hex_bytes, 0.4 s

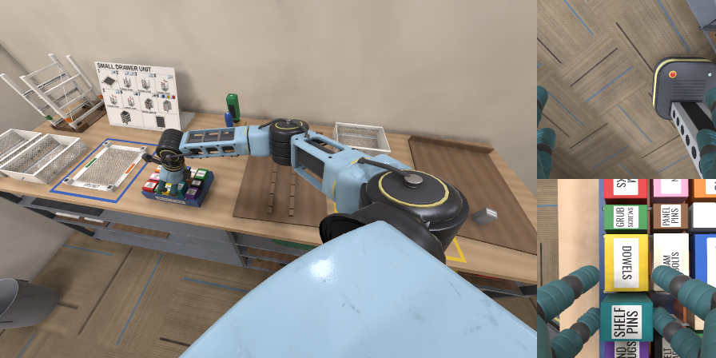R -337 527 372, -39 92 8, 18 -1 98, 38, tips 19 -27 131, 19 27 131, -19 25 131, -19 -25 131. L -533 256 -113, 0 100 0, 75 0 66, 112, tips 19 66 131, 19 -66 131, -19 -66 131, -19 66 131. Base. Head -41 53. Camera 1398, 0 80 60, 100 0 0

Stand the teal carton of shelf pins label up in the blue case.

7CB7FD870800800800A928008008008008008008008198138007F280B800800800800800800000800800800800800800800800800800800800800800800800800
